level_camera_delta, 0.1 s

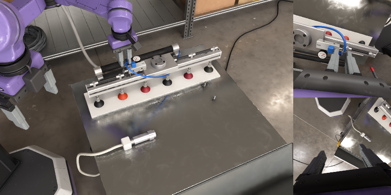R -247 470 353, 0 100 0, 39 0 92, 94. L -93 716 744, 0 100 0, -90 0 -44, 21. Camera 1535, -1 79 62, 100 1 0

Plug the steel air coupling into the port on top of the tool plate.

R500500500 L495508505500508500498
